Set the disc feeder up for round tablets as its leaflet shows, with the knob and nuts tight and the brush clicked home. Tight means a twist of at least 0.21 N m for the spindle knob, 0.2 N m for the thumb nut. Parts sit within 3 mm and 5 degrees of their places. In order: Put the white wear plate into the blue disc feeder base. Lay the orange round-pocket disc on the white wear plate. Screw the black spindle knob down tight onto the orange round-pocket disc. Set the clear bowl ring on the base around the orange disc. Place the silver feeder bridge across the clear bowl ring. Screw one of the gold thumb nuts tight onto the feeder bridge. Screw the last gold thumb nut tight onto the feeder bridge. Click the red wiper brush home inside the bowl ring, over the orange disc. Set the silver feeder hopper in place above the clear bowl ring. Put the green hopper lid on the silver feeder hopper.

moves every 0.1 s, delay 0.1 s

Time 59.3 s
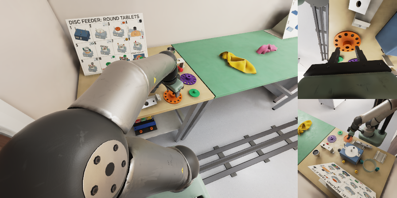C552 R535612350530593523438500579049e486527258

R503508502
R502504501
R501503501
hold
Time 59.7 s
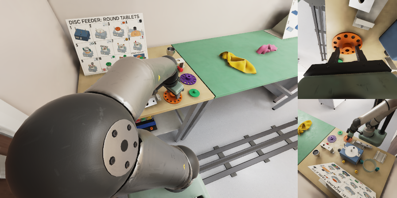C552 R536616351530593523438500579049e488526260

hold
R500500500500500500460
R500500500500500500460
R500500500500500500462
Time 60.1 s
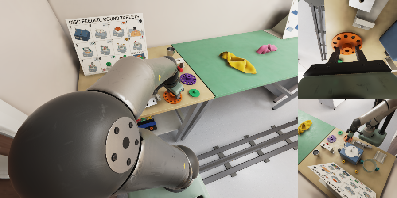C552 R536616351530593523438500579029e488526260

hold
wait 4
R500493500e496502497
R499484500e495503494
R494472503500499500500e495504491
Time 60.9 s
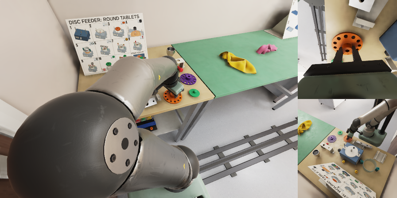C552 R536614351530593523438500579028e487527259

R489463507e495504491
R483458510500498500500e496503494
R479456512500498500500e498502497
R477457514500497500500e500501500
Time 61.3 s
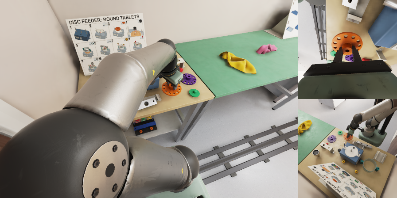C552 R530597354529593524436500577028e485529255

R476458515500497500500e502499504
R474459516500497500500e503497507
R472461516500496500500e504496509
R470464518500496500500e504496513
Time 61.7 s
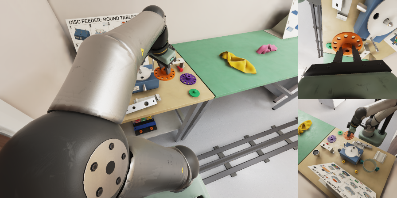C552 R519578361528593525433500574028e486528258

R467469519500497500500e503497516
R466479520500497500500e501499518
R467491520500497501500e497501518
R470507518500497501500
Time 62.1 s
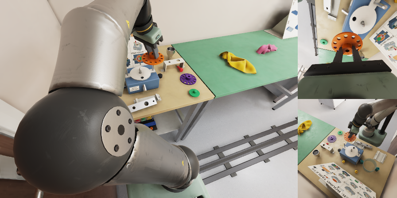C552 R504567369527593526429501570028e486527266

R473520516
R479529512501499500500
R485533509501499500500
R491528504e490506502
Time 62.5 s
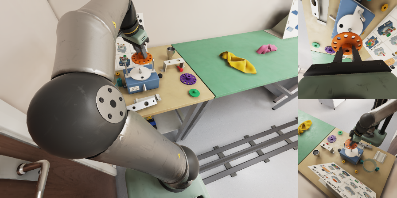C552 R494576376526593527427500569028e481529270

R496520502e492505501
R499512500
R500507500
R500504500
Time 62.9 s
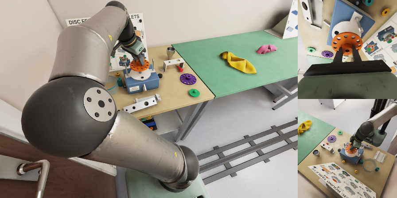C552 R492584376526593527427500569028e479531270

R500503500
hold
hold
hold
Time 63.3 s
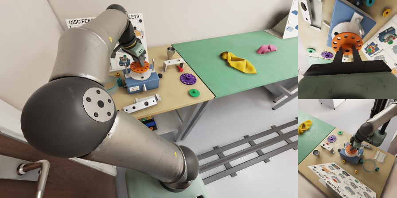C552 R492585376526593527427500568028e479531270

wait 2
R500501500
R500504500
R500507500
R500509500
R500509500
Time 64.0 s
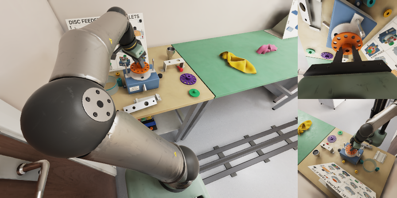C552 R492588376526593527427500568028e479531270

R500508500
R500508500
R500507500
R500504500
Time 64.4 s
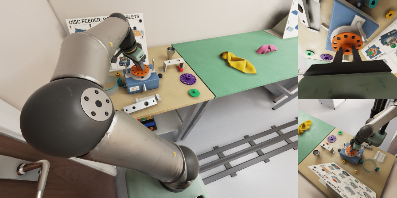C552 R492592376526593527427500568028e478532270

hold
hold
R500503500
R500506500
R500507500e496502500
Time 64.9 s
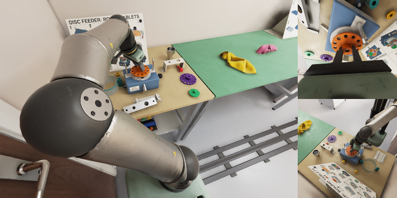C552 R492593376526593527427500568028e478532270

R500506500e496502500
R500504500e498501500
R500503500e499501500
R500502500
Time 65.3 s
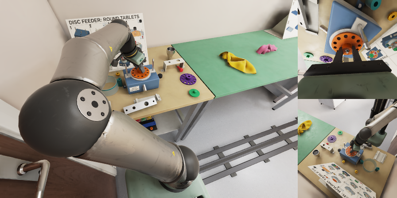C552 R492596377526593528427500568028e477532270

R500501500500500500515
hold
hold
hold
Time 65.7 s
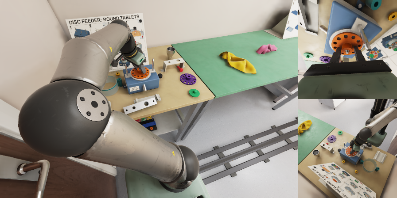C552 R492596377526593528427500568043e477532270

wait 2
R498493498
R497486496
R496479494
R497474495499500501500
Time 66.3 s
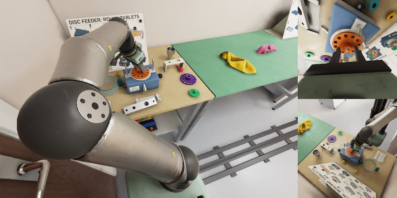C552 R491592375526593528427500568043e478531268

R507471501498502503500e510494506
R519472509497504504500e513492517
R529475516495505507500e520490529
R536481520493507509500e523491538
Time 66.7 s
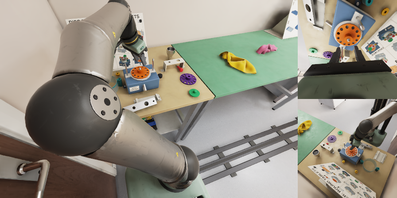C552 R496579377522595523430499571043e485528275

R537495521493508509500e520495540
R533509519493507509500e514500539
R530525516493508509500
R525537514492508509500
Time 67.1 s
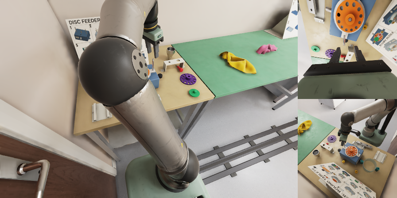C552 R511579386510599510439498579043e491528292

R518542510493507508500
R513541507495505506500
R508533504498503503500
R505523503499502501500
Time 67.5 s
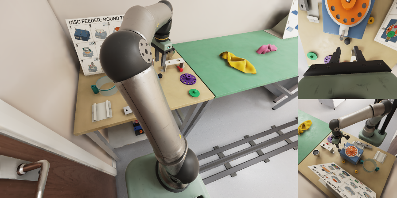C552 R519598390500600500447500585043e491532304

R502514501
R501509500
R501505500
R500503501
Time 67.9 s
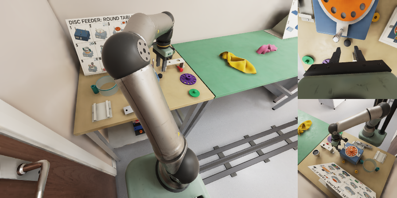C552 R520603390500600500448500585043e491533306

hold
hold
hold
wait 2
R500506499
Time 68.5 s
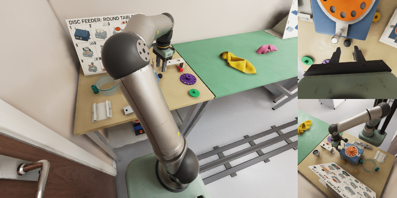C552 R520603390500600500447500585043e491533306

R500514499
R499520500
R499522500
R500522499
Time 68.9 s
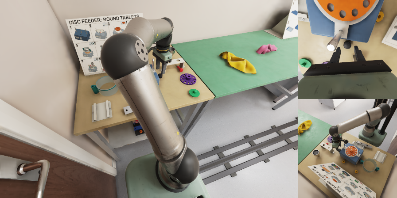C552 R519610390500600500447500585043e489534307

R500519499
R500514500
R500509500
R500505500
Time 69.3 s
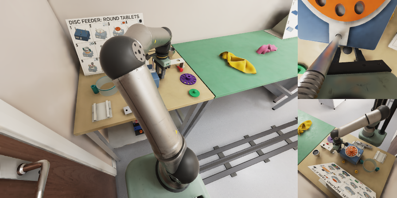C552 R520618390500600500447500585043e488536309

R500503500
hold
hold
R500500500500499500460
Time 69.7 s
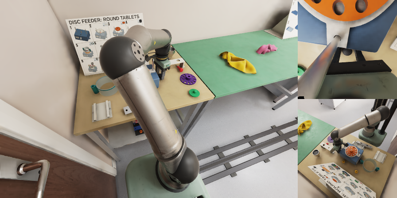C552 R520619390500600500447500585043e488536309

R500500500500499500460
R500500500500500500471
hold
hold
hold
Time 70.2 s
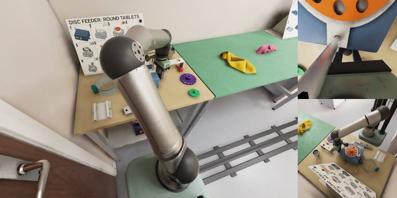C552 R519619390500600500447500585029e488536309

R500492500
R500484500
R500472500
R500464501
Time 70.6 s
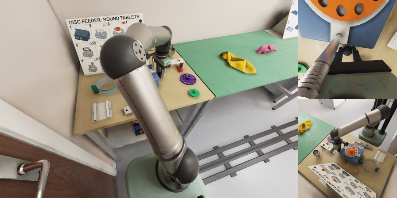C552 R520612390500600500447500585029e489534307

R498465502500499500500
R494469504500497500500
R484468507500488500500
R474465509500479500500
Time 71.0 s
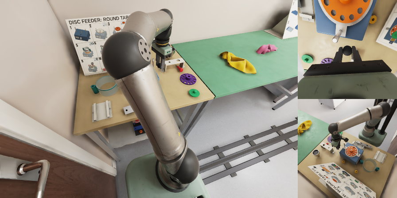C552 R516596392500600500440500580029e492532305

R465463503500471500500
R461463493500466500500
R463470481500467500500
R467481474499470500500
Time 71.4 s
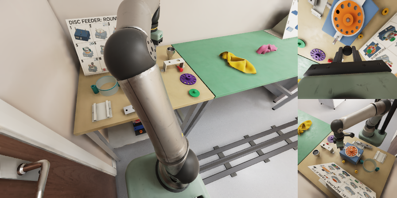C552 R500581389501600501410500543029e495528298

R474495469499477501500
R481507469499485501500
R489513477500492500500
R495515487
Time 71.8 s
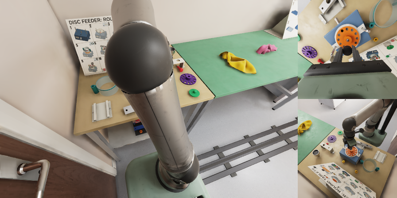C552 R491582377500600500402500519029e500522287

R498512494
R500507498
R500505500
R500503500
